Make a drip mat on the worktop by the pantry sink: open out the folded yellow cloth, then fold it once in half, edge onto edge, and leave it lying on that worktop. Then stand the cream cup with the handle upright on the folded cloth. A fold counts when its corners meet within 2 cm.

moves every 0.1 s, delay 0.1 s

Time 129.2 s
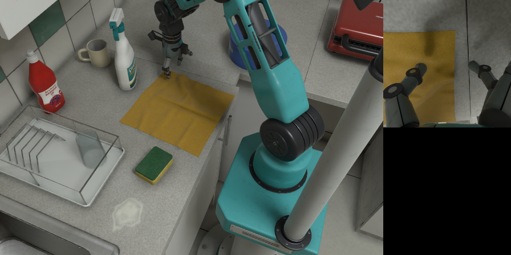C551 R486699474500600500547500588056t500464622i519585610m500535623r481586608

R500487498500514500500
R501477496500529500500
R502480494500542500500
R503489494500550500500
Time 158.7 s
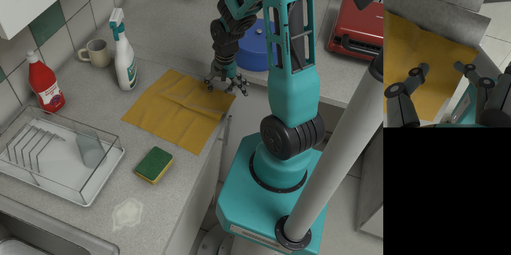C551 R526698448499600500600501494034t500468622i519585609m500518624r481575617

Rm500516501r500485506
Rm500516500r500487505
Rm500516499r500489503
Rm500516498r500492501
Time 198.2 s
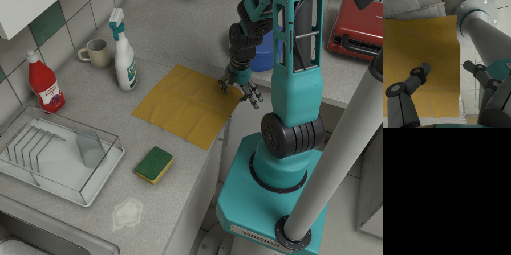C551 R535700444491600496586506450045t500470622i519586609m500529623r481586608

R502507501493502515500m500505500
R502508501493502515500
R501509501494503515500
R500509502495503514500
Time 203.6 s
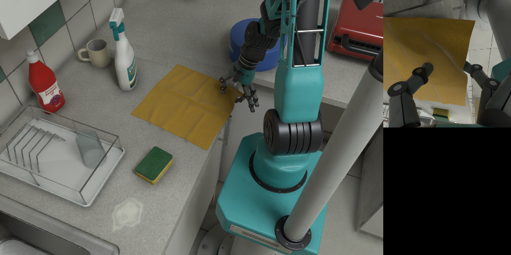C551 R534701445471595490582519447034t500474622i519586609m500523623r481586608

R501500498501499494500t500505500m500494500
R502501498501499494500t500505500m500494500
R502501498501499495500t500505500m500494500
R502501498501499495500t500505500m500494500
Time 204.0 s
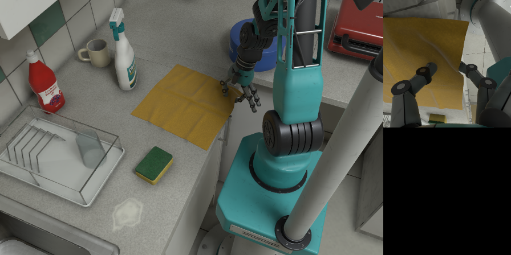C551 R535702444480598491584513448022t500479622i519586609m500516623r481586608

R502501498501499494500t500505500m500494500
R502500499501500494500t500505500m500494500
R501500499501500494500t500505500m500494500
R502500498501499495500t500505500m500494500
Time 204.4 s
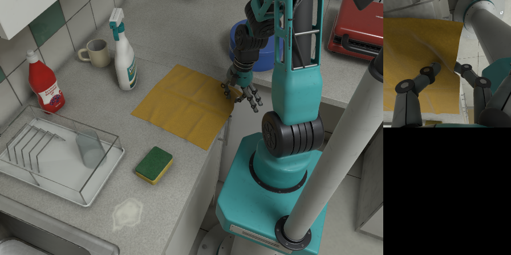C551 R536702443488599492586507449010t500485622i519586609m500510624r481586608

R501500499500499497500t500505500m500494499
Rt500505500m500494499
Rt500505500m500494500
Rt500505500
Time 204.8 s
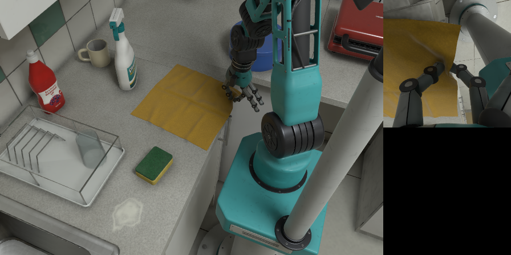C551 R536702443493599493586503450000t500489622i519586609m500504624r481586608

Rt500507499
Rt500507497m500489495r500499501
Rt500517491i500496503m500473483r500497503
Rt500526484i500495504m500462470r500495504
Rt500528482i500495504m500460466r500495504
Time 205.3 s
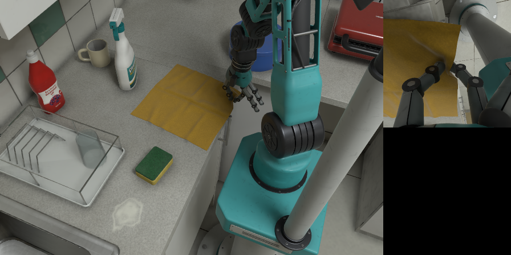C551 R536702443493599493586503450000t500490623i519585609m500504625r481586609

Ri500495504r500495504
Ri500495504r500495504
Ri500494504r500495504
Ri500494504r500494504
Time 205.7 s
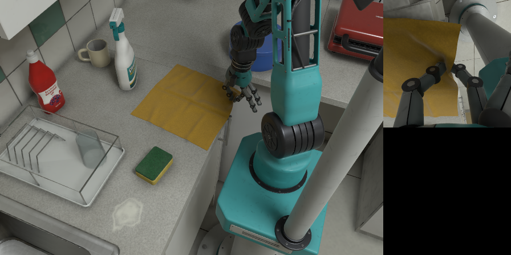C551 R536702443493599493586503450000t500492621i519579614m500503624r481580614

Rt500525484i500494504r500494504
Ri500494503r500495503
Ri500494503r500495503
Ri500495503
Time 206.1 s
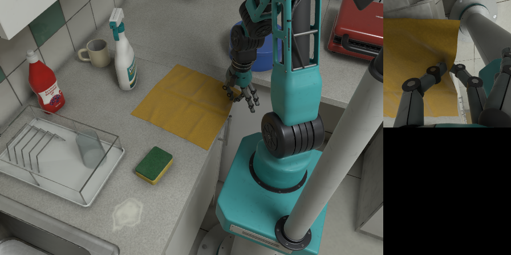C551 R536702443493599493586503450000t500493621i519572619m500503625r481573618

R500499500501500499500i500495502
R499495499503499497500r500498501
R497492499504499496500
R497490499504499496500
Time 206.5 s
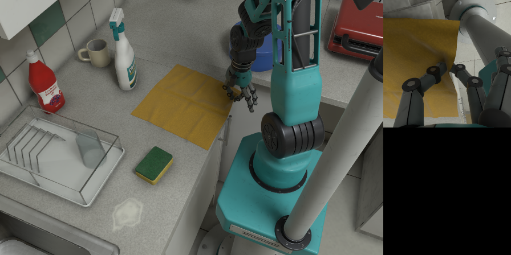C551 R536701443495600495587502450000t500493621i519565622m500503625r481570620

R495490498504496496500r500499500
R488492494502489497500
R480493492501483499500r500498501
R476492493500480500500r500497501
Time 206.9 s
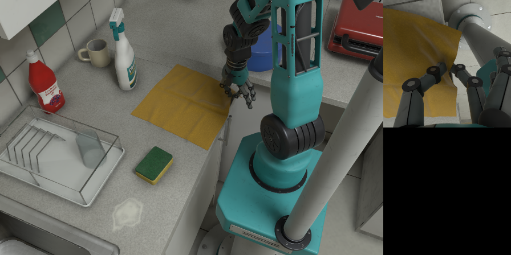C551 R533697441500600500590500457000t500493621i519565622m500503624r481568621

R474492494500479500500
R473492497500478500500
R473493500499478501500
R473496502499478501500
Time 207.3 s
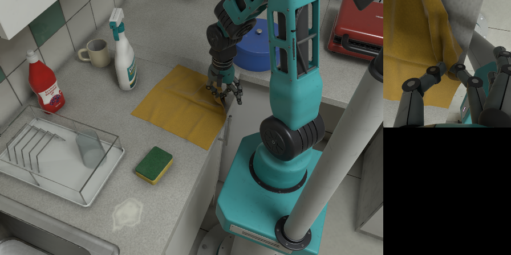C551 R522694439500600500599500487000t500493621i519565622m500503625r481565622

R474499503500481500500
R474501505500489500500
R474501507
R475501510
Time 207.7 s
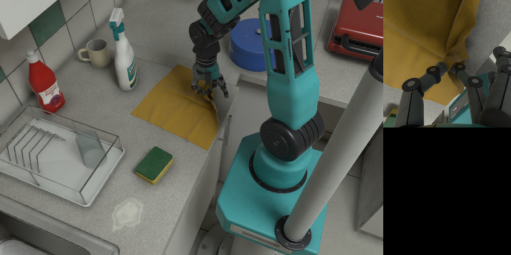C551 R511693440500600500599500513000t500493621i519565622m500503625r481565622

R476501512
R477501515
R478501516
R480501518
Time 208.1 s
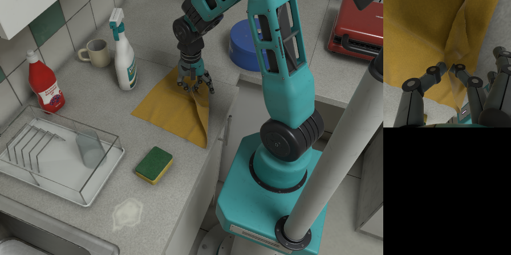C551 R500693445500600499599500513000t500493621i519565622m500503625r481565622

R484501517
R491501511
hold
hold
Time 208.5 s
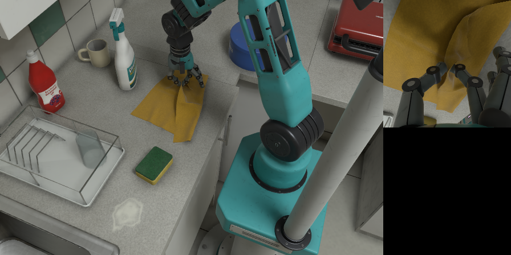C551 R493694451500600499599500513000t500493621i519565622m500503625r481565622

hold
hold
R494500510500508500500
R488501520500516500500
R487503524500521500500
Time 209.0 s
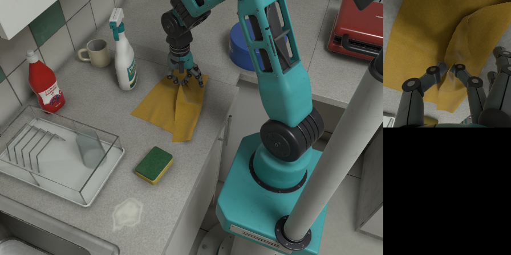C551 R492694453500600500600500509000t500493621i519565622m500503625r481565622

R488506524501523500500
R490509525501523500500
R493511525500521500500
R496510523500519500500
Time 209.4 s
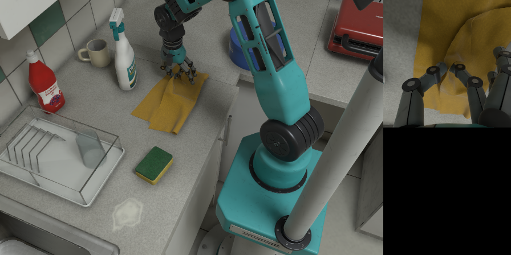C551 R487696463500600500597500477000t500493621i519565622m500503625r481565622

R497509519500516500500
R499507513500512500500
R500505509500508500500
R500502504
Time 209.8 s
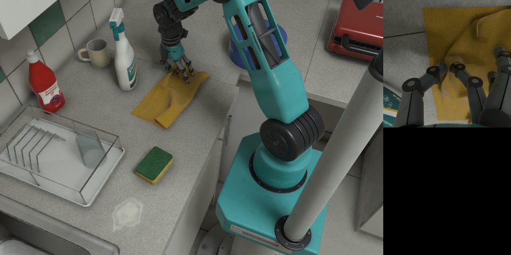C551 R486700472500600499589500454000t500493621i519565622m500503625r481565622

hold
hold
R498501504
R497502508
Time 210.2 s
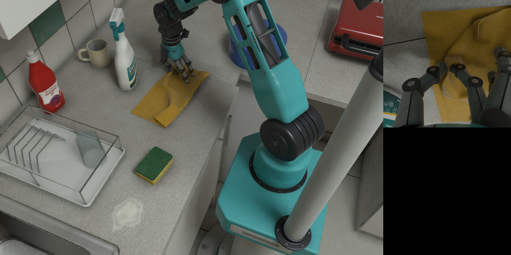C551 R486700473500600500587500451000t500493621i519565622m500503625r481565622

R498502508
R498501506
R499501504
hold
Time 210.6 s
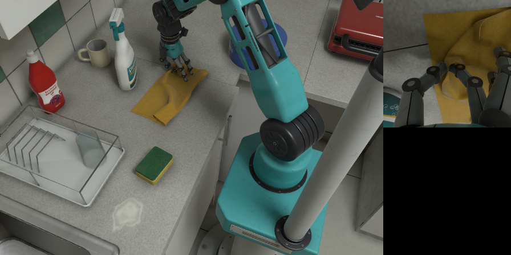C551 R485701476500600500587500451000t500493621i519565622m500503625r481565622

hold
hold
R498499500t500522487i500502499m500465472r500502499
R497499501t500509494i500509496m500483487r500509495
R496499502t500492500i500516491m500507497r500517490
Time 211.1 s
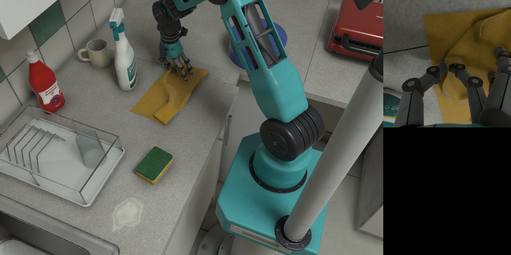C551 R484701476500600500587500451000t500493621i519565622m500503625r481565622

R496499503t500486501m500516499
R496500502t500484502i500511492m500517499r500510493
R497500502t500489501i500508494m500513500r500507494
Rt500495500i500506495m500505500
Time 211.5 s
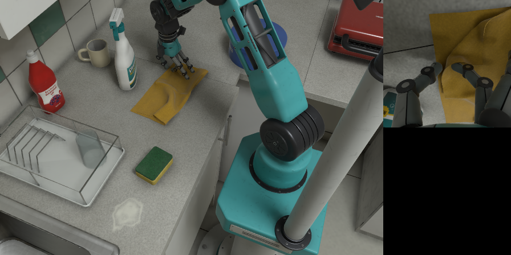C551 R483701477500600500587500451017t500483622i519580613m500515623r481581612

R499500501
hold
hold
hold
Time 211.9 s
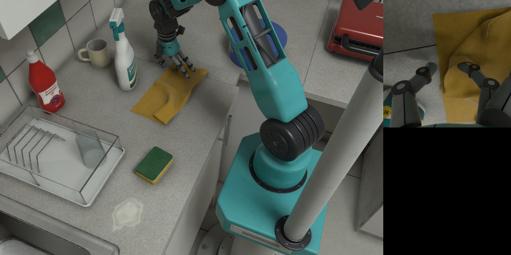C551 R482701478500600500587500451027t500479622i519586608m500520623r481586608

R501502504
R503504508
R504503511
R505501512
R505500513
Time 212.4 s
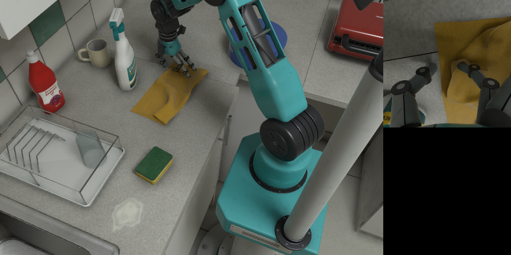C551 R483702480500600500587500451027t500479622i519586608m500520623r481586608

R505500512
R506500512
R506500512
R505500512
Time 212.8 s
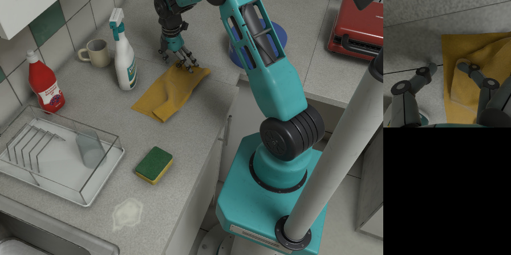C551 R485702486500600499587500451027t500479622i519586608m500520623r481586608

R506500512
R507500512
R506500511
R503500506
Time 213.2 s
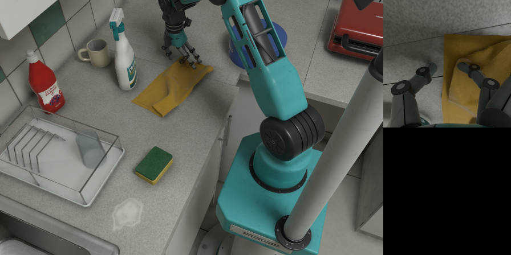C551 R488702491500600500587500451027t500479622i519586608m500520623r481586608

R501500502
hold
hold
R499500498500489500500
R498499496500477500500
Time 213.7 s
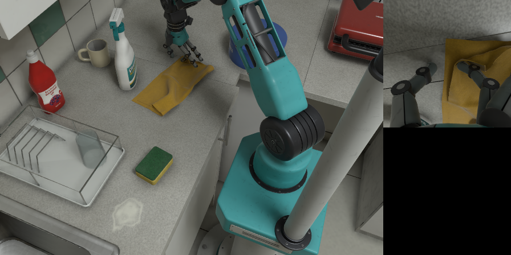C551 R489702493500600500587500451027t500479622i519586608m500520623r481586608

R497498495500472500500
R498499496500472500500
R499499496500472500500
R500499495500471500500
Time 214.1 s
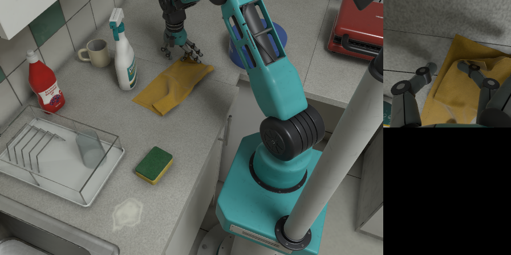C551 R488701491500600500599500487027t500479622i519586608m500520623r481586608

R500499495500472500500
R500499495500472500500
R501499495500472500500
R502499496499472501500
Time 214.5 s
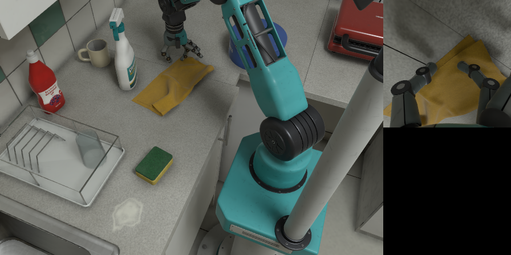C551 R488701489500600500596500529027t500479622i519586608m500520623r481586608

R502499496499472501500
R502500496500472500500
R503500496500472500500
R503500497500474500500
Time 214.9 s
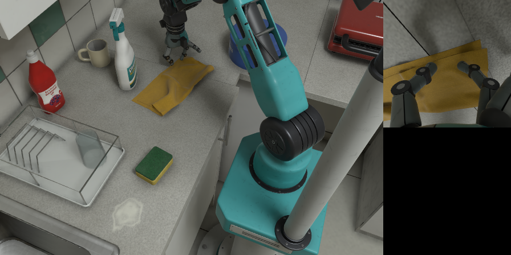C551 R489700487500600500575500566027t500479622i519586608m500520623r481586608

R502500499500484500500
R500500500500494500500
hold
R500500500
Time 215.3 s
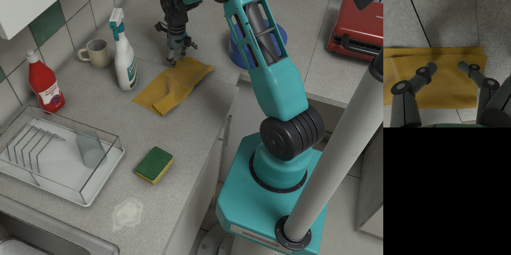C551 R490701486500600500556500583027t500479622i519586608m500520623r481586608

R500498499500500500500
R500487495500495500500
R500477489500488500500
R497478479500478500500
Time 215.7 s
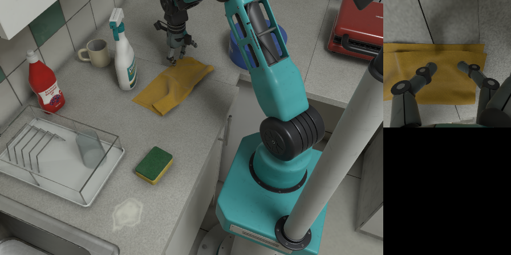C551 R489697485500600500552500586027t500479622i519586608m500520623r481586608

R494487469500469500500
R491494462500465500500
R490496458500463500500
R490497457499462500500
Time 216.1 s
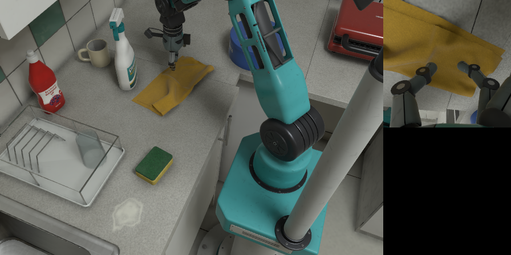C551 R487692471500600500508500600027t500479622i519586608m500520623r481586608

R490498457499462500500
R490498458500463500500
R490497458500464500500
R491498460499466500500
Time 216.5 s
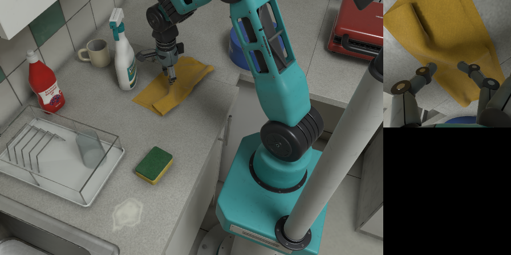C551 R483691452500600500453500588027t500479622i519586608m500520623r481586608

R492498465499469500500
R493498469500473500500
R494499475500478500500
R497500487499488500500
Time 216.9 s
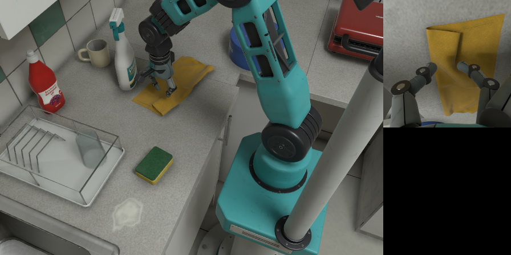C551 R479690437500600500420500560027t500478622i519586608m500520623r481586608

R499499496
R500500500500500500500
hold
hold
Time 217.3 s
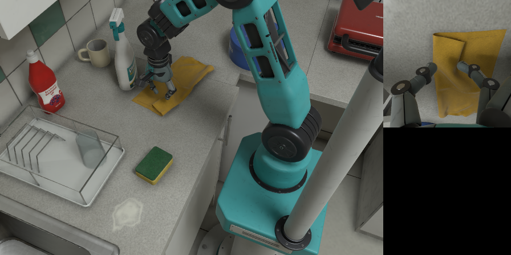C551 R479690435500600500416500554027t500478622i519586608m500520623r481586608

hold
Rt500494502i500497503m500506502r500497503
Rt500480505i500489508m500519504r500490508
Rt500467502i500482512m500533502r500482512
Rt500464498i500480512m500534498r500480512
Rm500522497
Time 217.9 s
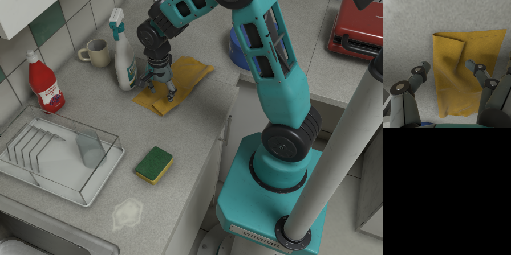C551 R479690435500600500416500554060t500463626i519577615m500538627r481577615

Rm500513497
Rt500492498
hold
Rt500500499i500497500m500499499r500497500
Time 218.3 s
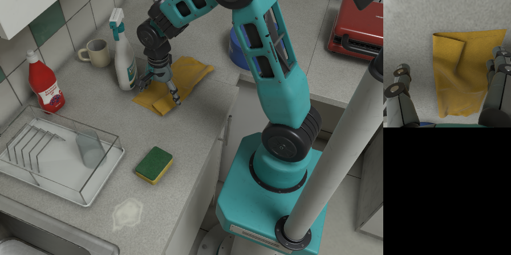C551 R479690435500600500416500554106t500438623i519564623m500561624r481564623

R498503502500498500500t500505499i500494500m500495499r500494500
R497506505500497500500t500508499i500492500m500492499r500491500
R496507506500497500500t500509499i500490500m500491500r500490500
R496507506500496500500t500510500i500490500m500490500r500490500
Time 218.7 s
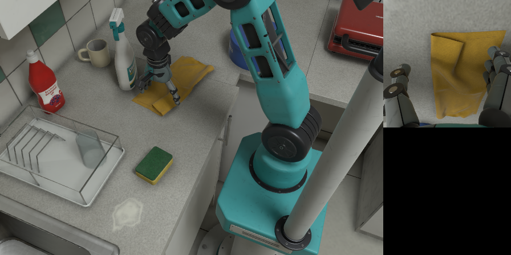C551 R478691436500600500415500552100t500442622i519557623m500556623r481557623

R496507506500496500500t500509500i500489500m500490500r500490500
R497507506500496500500t500507500i500489500m500489500r500489500
R497507505500496500500t500506500i500489500m500489500r500489500
R497508505500497500500t500506500i500496500m500495500r500495500
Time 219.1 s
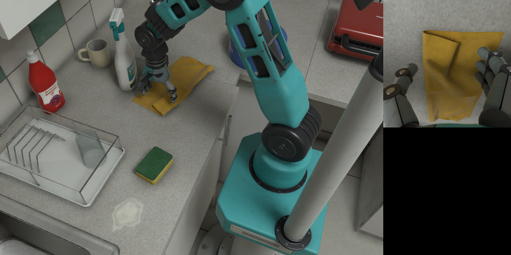C551 R477694439500600500412500547078t500452622i519544623m500544623r481544623

R497508504500498500500t500507500i500496500m500496500r500496500
R497509503t500502500i500499500m500499500r500499500
R498509503t500504500i500494500m500494500r500494500
R499509502t500499499i500499500m500499500r500499500
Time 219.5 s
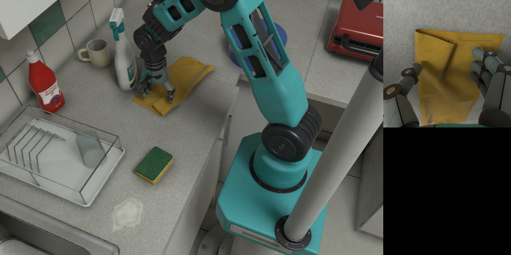C551 R475698441500600500410500544066t500457622i519538623m500538623r481538623

R500508501t500503500i500499500
R500506500t500504500i500498500m500498500r500498500
R500504500t500512500i500494500m500493500r500493500
R500504500t500503500i500501500m500501500r500501500
